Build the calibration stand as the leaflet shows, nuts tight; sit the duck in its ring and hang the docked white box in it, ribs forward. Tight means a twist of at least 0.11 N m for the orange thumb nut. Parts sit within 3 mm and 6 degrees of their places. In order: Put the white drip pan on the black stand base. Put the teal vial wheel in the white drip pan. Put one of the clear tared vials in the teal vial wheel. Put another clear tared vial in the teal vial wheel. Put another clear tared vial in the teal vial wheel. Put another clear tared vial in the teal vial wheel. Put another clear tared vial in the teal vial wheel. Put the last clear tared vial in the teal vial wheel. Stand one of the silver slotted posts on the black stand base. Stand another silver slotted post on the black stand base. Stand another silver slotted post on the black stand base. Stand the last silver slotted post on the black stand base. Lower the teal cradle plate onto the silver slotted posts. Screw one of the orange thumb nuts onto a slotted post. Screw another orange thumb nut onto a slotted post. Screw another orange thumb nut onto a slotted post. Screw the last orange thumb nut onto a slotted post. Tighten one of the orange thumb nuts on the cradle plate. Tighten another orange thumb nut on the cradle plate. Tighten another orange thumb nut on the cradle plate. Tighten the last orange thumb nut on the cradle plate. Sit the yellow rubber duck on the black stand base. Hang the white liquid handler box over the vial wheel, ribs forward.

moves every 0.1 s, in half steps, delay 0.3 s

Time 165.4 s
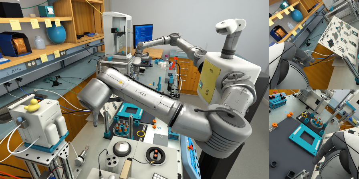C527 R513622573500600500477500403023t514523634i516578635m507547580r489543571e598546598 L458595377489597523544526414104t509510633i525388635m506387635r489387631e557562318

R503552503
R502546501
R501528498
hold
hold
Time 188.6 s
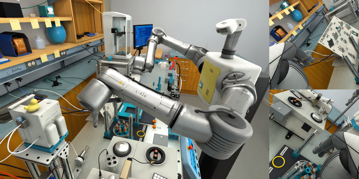C527 R504621461499600499471498404096t509494633i525606637m507606635r489544571e549536558 L458595377489597523544526414104t509510633i525388635m506387635r489387631e557562318

R499558595502496500500t501504500i500496500m500496500
R507562593502496500500m500499500e528550547
R513566592502496500500t500510501i500493501m500496500r500500498e529546542
R516568589502496500500t500501500i500498500m500499500r500499500e528548538
R519570584502496500500t500498500r500500501e525550533
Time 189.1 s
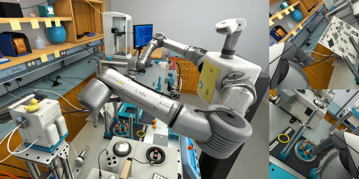C527 R498633486500600499474499403077t511505634i525599635m507596635r489544571e556546571 L458595377489597523544526414104t509510633i525388635m506387635r489387631e557562318

R517576574m500502500r500500501e518550524
R515580558
R511574534
R507560513
R504534501
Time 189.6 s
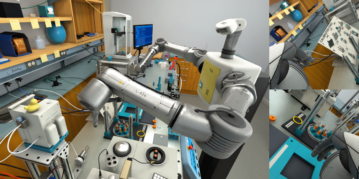C527 R501652507500600499477500403072t511507634i525595635m507595635r489543572e564558581 L459595377489597523544526414104t509510633i525388635m506387635r489387631e557562318

hold
hold
hold
hold
hold
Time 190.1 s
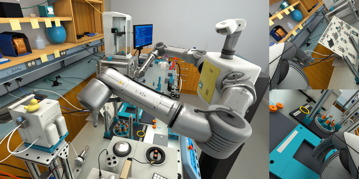C527 R502665512501600500477500403073t511507634i525595635m507596635r489543572e564566581 L458595377489597523544526414104t509510633i525388635m506387635r489387631e557562318

R502498501
R502498501
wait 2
R502518501
R504538501
R504546501e484530485
R504540501
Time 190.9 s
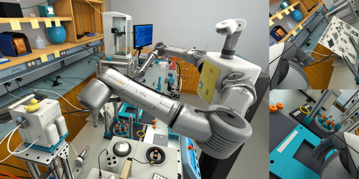C527 R502664512500600500477500403073t511507634i525595635m507596635r489543572e564565582 L458595377489597523544526414104t509510633i525388635m506387635r489387631e557562318

R502522501500500502500
hold
hold
hold
hold
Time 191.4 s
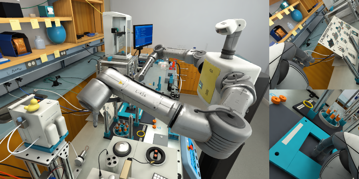C527 R503674512500600500477500403073t511507634i525595635m507596635r489543572e562571580 L458595377489597523544526414104t509510633i525388635m506387635r489387631e557562318

Rt501504500i500496500m500497500
Rt501505500i500494500m500495500
Rt501505500i500494500m500495500
Rt501505500i500494500m500495500
Rt501504500i500495500m500495500
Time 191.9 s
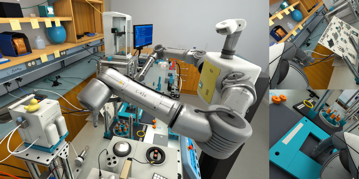C527 R503674512500600500477500403069t512509634i525593635m507594635r489543572e562571580 L458595377489597523544526414104t509510633i525388635m506387635r489387631e557562318

Rt501504500i500495500m500495500
Rt501504500i500495500m500495500
Rt501504500i500495500m500495500
Rt501504500i500501500m500495500
Rt500501500i500499500m500499500
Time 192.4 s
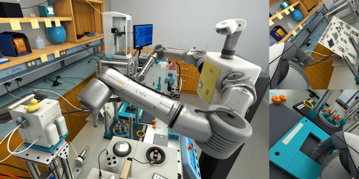C527 R503674512500600500477500403053t513516634i525584635m507586635r489543572e562571580 L458595377489597523544526414104t509510633i525388635m506387635r489387631e557562318

Rt501516498i499492499m500493498r500500498
Rt503532492i499484497m500485495r500500497
Rt504542486i498479495m499480493r500500497
Rt504541487r500500497
R502482500t504542486i498477495m499478493r500500497
R502452500t504541486r500500497
R500422500t504541486r500501497
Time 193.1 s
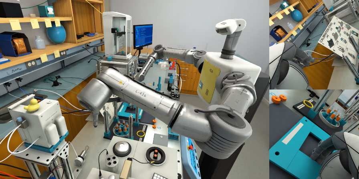C527 R503674512500600500477500403047t513519634i526582635m507582635r489543569e562571580 L458595377489597523544526414104t509510633i525388635m506387635r489387631e557562318

R500402500t504541486r500501497e515446511
R498392500498500500500t504541486r500501497e517444510
R496390501t504541486r500501497e519448510
R491388498t504541486e516452506
R489388497498502500500t504541486r500501499e513456503
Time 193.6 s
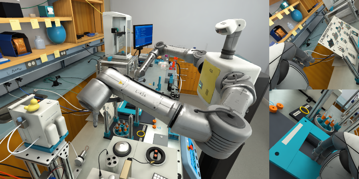C527 R502661512500600500477500403047t513520634i526582635m506582635r489544564e565562582 L458595377489597523544526414104t509510633i525388635m506387635r489387631e557562318

R484384494t504541486r500502499e508458498
R480386493t504541486e502464493
R478394479498500499500t504541486e490468484
R479406456t504541486e479468474
R481426431498502500500t504541486e464470462
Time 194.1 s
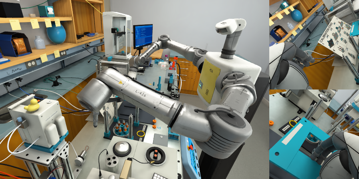C527 R500632512499600499476499403047t513519634i526582635m506582635r489546560e570549584 L458595377489597523544526414104t509510633i525388635m506387635r489387631e557562318

R483448409t504541486e455474453
R487468398498500500500t503541486e447482445
R489482391496500501500t503541486e444490440
R493492390t503541486e442492434
R495498390t503542486e443492430
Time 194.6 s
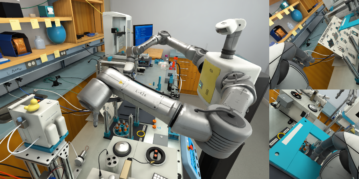C527 R494611499499600499475498403047t513519634i526582635m506582635r489547560e565540577 L458595377489597523544526414104t509510633i525388635m506387635r489387631e557562318

R496506392497502503500t503542486e445498427
R497516396t503542486e448502424
R497526414t503542486e457508435
R498538445t503542486e465518451
R500536475t503542486e477524475
